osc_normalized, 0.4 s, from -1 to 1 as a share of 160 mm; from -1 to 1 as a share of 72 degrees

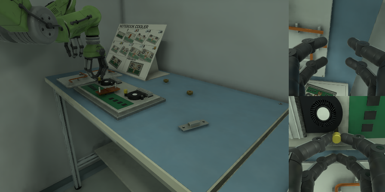R 455 68 38, 0 0 -100, -100 0 0, 8, tips 18 -12 146, 18 12 146, -18 5 146, -18 -6 146. L 459 316 108, 0 0 -100, -12 99 0, 29, tips 18 23 146, 18 -22 147, -18 -23 146, -18 23 146. Base. Camera 89 -707 283, 59 70 -39, 76 -65 -1

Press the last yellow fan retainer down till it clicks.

[0.000, 0.000, 0.000, 0.000, 0.000, 0.000, 0.81, 0.000, -0.071, 0.026, 0.000, 0.098, 0.034, 0.000, 0.089, 0.040, 0.000, -0.086, 0.035, 0.000, 0.000, 0.000, 0.000, 0.000, 0.000, 0.53, 0.000, 0.000, 0.000, 0.000, 0.000, 0.000, 0.000, 0.000, 0.000, 0.000, 0.000, 0.000, 0.000, 0.000, 0.000]
